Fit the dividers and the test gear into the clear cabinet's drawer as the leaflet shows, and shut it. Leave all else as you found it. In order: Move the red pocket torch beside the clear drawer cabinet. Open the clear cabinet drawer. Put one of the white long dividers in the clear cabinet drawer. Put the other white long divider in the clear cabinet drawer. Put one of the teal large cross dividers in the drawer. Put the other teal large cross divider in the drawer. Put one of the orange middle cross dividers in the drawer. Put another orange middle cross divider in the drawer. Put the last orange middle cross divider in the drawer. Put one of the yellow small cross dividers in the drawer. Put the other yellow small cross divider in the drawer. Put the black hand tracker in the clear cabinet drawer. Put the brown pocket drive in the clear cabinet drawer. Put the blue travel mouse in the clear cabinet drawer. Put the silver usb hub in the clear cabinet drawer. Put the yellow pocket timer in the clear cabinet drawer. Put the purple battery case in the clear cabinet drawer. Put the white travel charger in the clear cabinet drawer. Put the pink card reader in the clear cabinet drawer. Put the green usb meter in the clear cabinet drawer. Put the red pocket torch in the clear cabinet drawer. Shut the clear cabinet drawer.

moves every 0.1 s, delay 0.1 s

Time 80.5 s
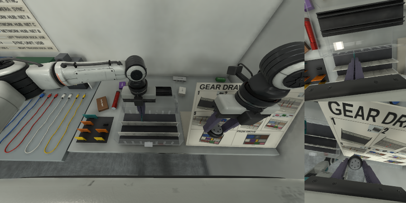C552 R559592288500600502600500500056e628531262 L486612319501600499600499497002e414542299 E500552

hold
hold
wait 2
L500504500
L500507500
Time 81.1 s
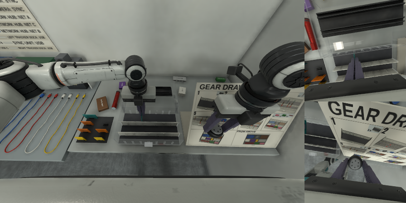C552 R559592288500600502600500500056e628531262 L486612319501600499600499497002e414542299 E500552

L500510500
L500512500
L500513499
L500512499
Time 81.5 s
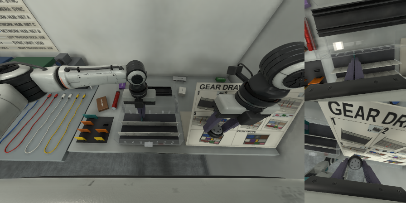C552 R559592288500600502600500500056e628531262 L486617319501600499600499497002e414544299 E500552

L500509500
L500506500
L500505500
L500505500
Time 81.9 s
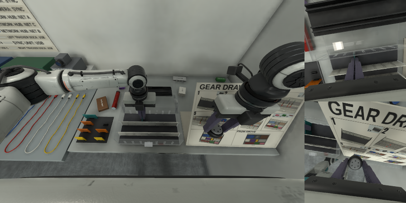C552 R559592288500600502600500500056e628531262 L486621319501600499600499497002e415546299 E500552

L500505500500499500500
hold
hold
L499503500
L499502500500500500514e500497500
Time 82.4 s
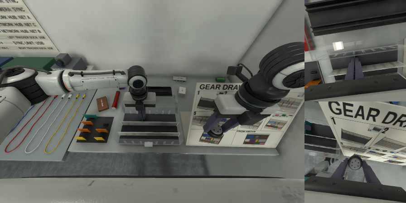C552 R559592288500600502600500500056e628532262 L487621319501600499600499498002e415546299 E500552

L499501500500500500511
hold
hold
hold
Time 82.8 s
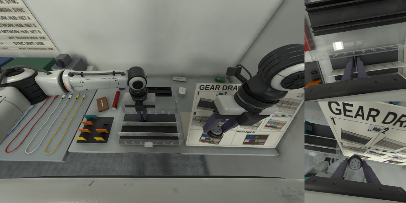C552 R559592288500600502600500500056e628532262 L486622319501600499600499498016e414546299 E500552

hold
hold
hold
L499483500
L497468500500501500504
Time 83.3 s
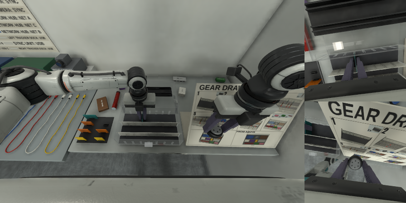C552 R559592288500600502600500500056e628532262 L486622319501600499600499498013e414546299 E500552

L492470500500506500500
L488481500500511500500
L485488500500513500500
L483491500500514500500
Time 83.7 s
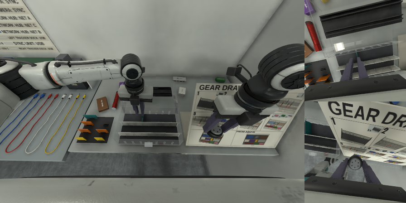C552 R559592288500600502600500500056e628532262 L483610319501600499599499489017e411541298 E500552

L483493499499514501500
L483493499499513501500
L482493500500513500500
L480494500500514500500
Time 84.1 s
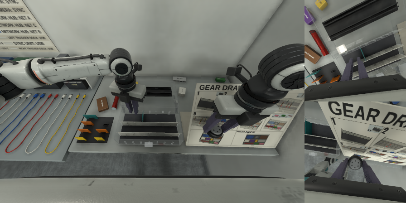C552 R559592288500600502600500500056e628532262 L476606319500600499595499468017e404539295 E500552

L478496500500515500500
L476498500500516500500e481496488
L475500501500517500500
L474501501500517500500
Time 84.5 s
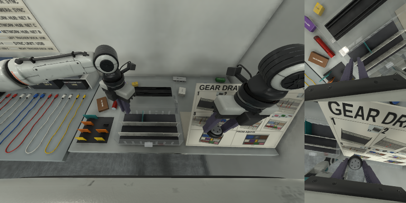C552 R559593288500600502600500500056e628532262 L466605319501600499585499447017e396537290 E500552

L473502501500517501500
L473501501500517501500
L473501501500516500500
L474501501500516500500
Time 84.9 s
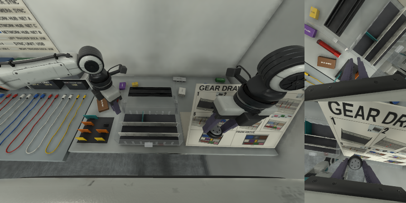C552 R559593288500600502600500500056e628532262 L455605319500600499568499427017e387537284 E500552

L474501501500517501500
L474501501500517501500
L474501501500517500500
L474501501500517500500
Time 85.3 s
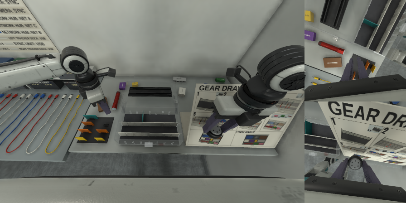C552 R559593288500600502600500500056e628532262 L444606320500600499547499412017e380537277 E500552

L473501501500517500500
L473501501500517501500
L472503501500517501500
L471507501500516500500
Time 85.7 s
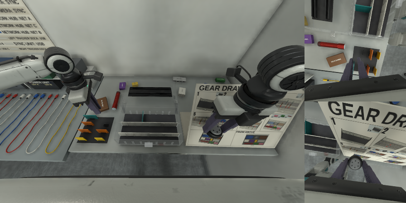C552 R559593288500600502600500500056e628532262 L432606320500600499523499403017e375537269 E500552

L472513500500515500500
L474518500500513500500
L481522500500508500500
L489524500e498503496
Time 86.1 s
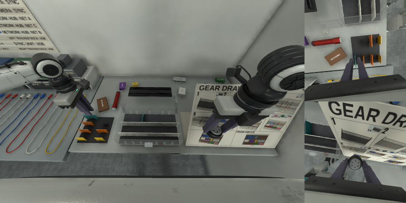C552 R559593288500600502600500500056e628532262 L420612320500600499500499400017e370538262 E500552

L495519500
L498510501
L500508500
L500508500
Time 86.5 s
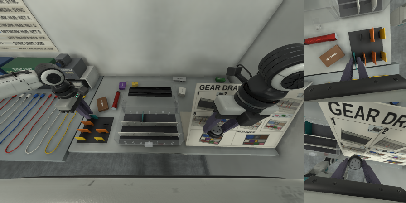C552 R559592288500600502600500500056e628532262 L417619320500600499498499400017e370539261 E500552

L500508500
L500507500
L500504500
hold
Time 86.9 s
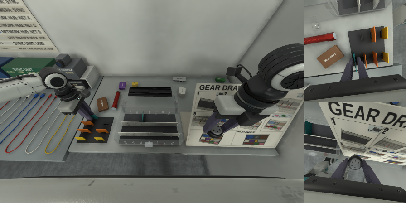C552 R559592288500600502600500500056e628532262 L417623320500600499498499400017e370540261 E500552

hold
L500500500500500500483
hold
hold
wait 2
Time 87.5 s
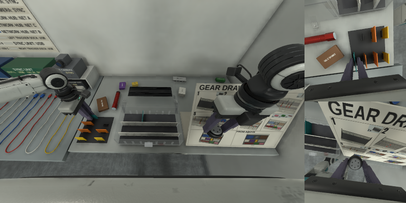C552 R559592288500600502600500500056e628532262 L417623320500600499498499400004e370540261 E500552

hold
hold
hold
L500494500
L501486500500499500500
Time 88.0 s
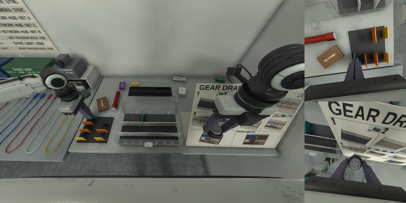C552 R559592288500600502600500500056e628532262 L417623320500600499498499400002e370540261 E500552

L503480500500496500500
L506477500500492501500
L510477500500490500500
L514479500500490500500
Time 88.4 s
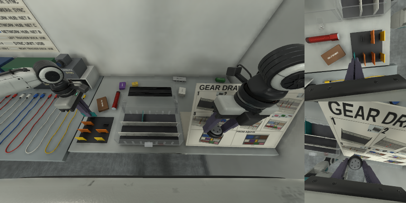C552 R559592288500600502600500500056e628532262 L418615320499600499504499400002e370538261 E500552

L520483498499488500500
L527487497499486500500e508495515
L533490498500485500500
L536492497500485500500
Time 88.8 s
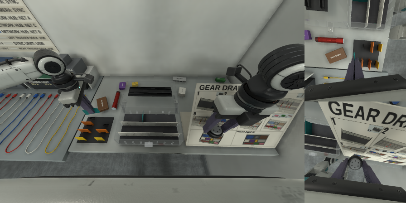C552 R559593288500600502600500500056e628532262 L427607319499600499523499403002e373537266 E500552

L537492497500485500500
L537491497500484499500
L537492497500485499500e518496522
L536494497500485500500
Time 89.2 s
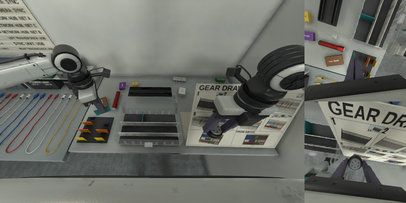C552 R559593288500600502600500500056e628532262 L443604318499600499545499411002e379537276 E500552

L535497498500484500500
L534499499500483499500
L533500500500482499500
L533500500500482499500
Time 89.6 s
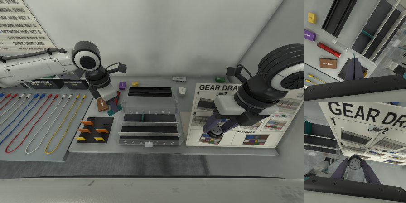C552 R559592288500600502600500500056e628532262 L458602318500600499565499424002e389535286 E500552

L533500500500483500500e525497518
L533501500500483500500
L533501500500482499500
L534501500500482499500
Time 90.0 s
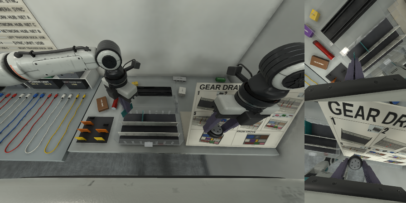C552 R559592288500600502600500500056e628532262 L472601318500600499583500445002e401534294 E500552

L533501500500483500500
L533501500500483500500
L532501499501483499500
L532501499501483499500
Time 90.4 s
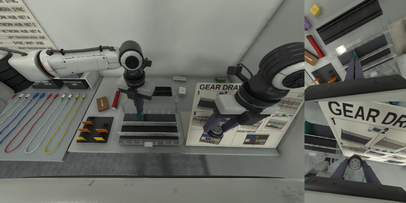C552 R559592288500600502600500500056e628532262 L487602317500600498595499469002e414535300 E500552

L530502500500482499500
L526503500500484500500
L520505501500490500500e518499503
L515508501
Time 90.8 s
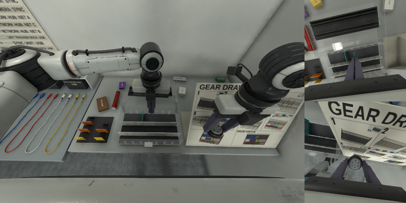C552 R559592288500600502600500500056e628532262 L500603317501600499600499495002e426536303 E500552

L510509502
L506510502
L503509501
L502508500
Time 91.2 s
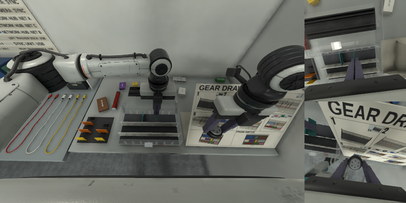C552 R558593288500600502600500500056e628532262 L505607318501600499600499498002e431539303 E500552

L501507501
L501506501
L500504500
hold
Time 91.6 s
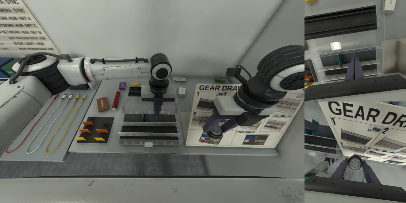C552 R559593288500600502600500500056e628532262 L505610318501600499600499498002e432540303 E500552

hold
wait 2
L500500501
L500501502500501500500
hold
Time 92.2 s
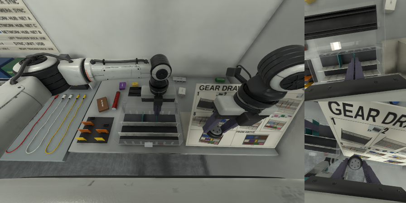C552 R559593288500600502600500500056e628532262 L505611318501600499600499498002e432541303 E500552

L499503500
L499504500
L500504500
L500504500
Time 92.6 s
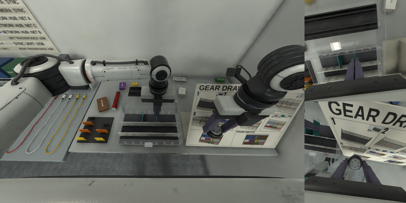C552 R559593288500600502600500500056e628532262 L505612319501600499600499497002e432541303 E500552

hold
hold
L499503500
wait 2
L498503500
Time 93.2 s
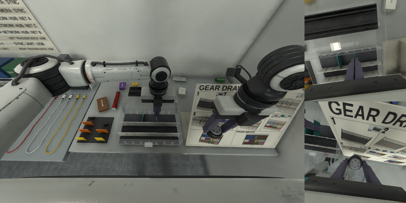C552 R559593288500600502600500500056e628532262 L505613319501600499600499497002e432542303 E500552

hold
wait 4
L498502500
hold
hold
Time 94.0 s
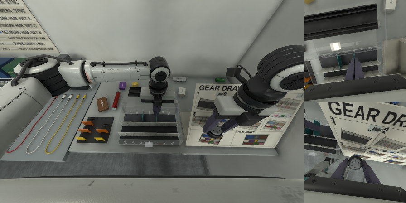C552 R559593288500600502600500500056e628532262 L505613319501600499600499497002e431542303 E500552

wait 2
L498500501
hold
L498501500
hold
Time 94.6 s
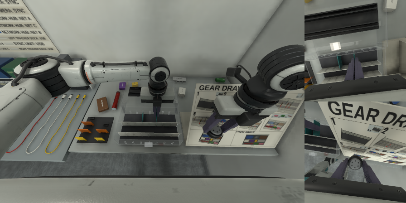C552 R558593288500600502600500500056e628532262 L504613319502600499600498497002e431542303 E500552

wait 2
L499504500
L500507500
L499510500
L499512500
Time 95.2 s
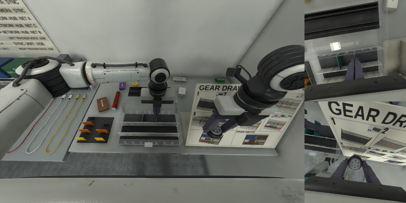C552 R559593288500600502600500500056e628532262 L505615319501600499600499497002e431543303 E500552

L499513500
L499512500
L499510500
L499507500
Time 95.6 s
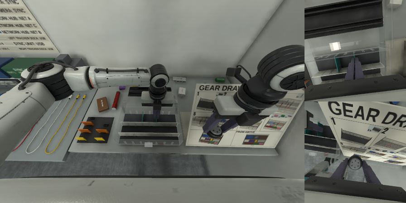C552 R559593288500600502600500500056e628532262 L505620319501600499600499497002e431546302 E500552

L499506500
L499506500
hold
hold
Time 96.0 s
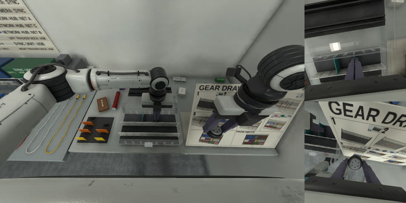C552 R559593288500600502600500500056e628532262 L505622319501600499600499497002e432547303 E500552

hold
L499503500
L500502500500499500514
L500501500500499500511
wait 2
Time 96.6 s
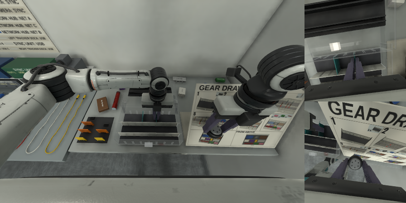C552 R559593288500600502600500500056e628532262 L504622319501600499600499498015e432547302 E500552

hold
hold
L500500500
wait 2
L497482499
L492466498500502500504e491480502
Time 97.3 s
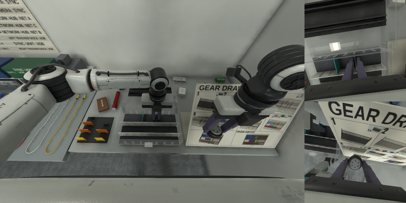C552 R559593288500600502600500500056e628532262 L505622319501600499600499498013e432547302 E500552

L480469496500508500500
L469480493499515500500
L462487491499517501500
L459490491500518501500
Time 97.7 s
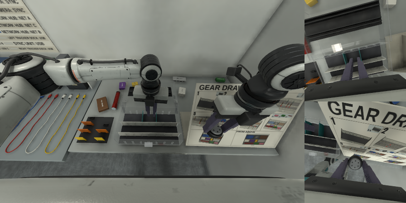C552 R559592288500600502600500500056e628532262 L496609317501600499599499485017e422539302 E500552

L460491491500518500500
L463493491499518500500e466492486
L469495492499517501500
L475497492499517501500
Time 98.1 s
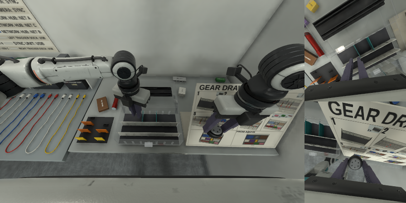C552 R559592288500600502600500500056e628532262 L479605313501600499591499459017e405536296 E500552

L480499493500517501500
L482501493500517500500
L482501493499517500500
L483501493500516501500
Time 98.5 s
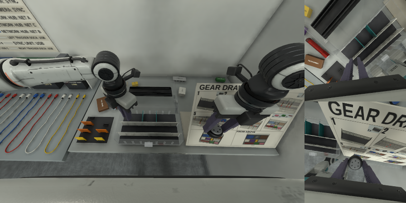C552 R559592288500600502600500500056e628532262 L471604310501600499579499439017e396536291 E500552

L483501493500516501500
L483501493500517500500
L484501493500517500500
L484501494500517500500
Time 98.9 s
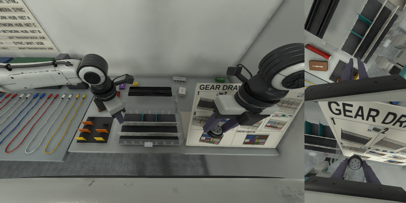C552 R559592288500600502600500500056e628532262 L463605307500600499561499421017e389536285 E500552

L483501494499517501500
L483501493500516501500
L483501493500516500500
L482502493500517500500
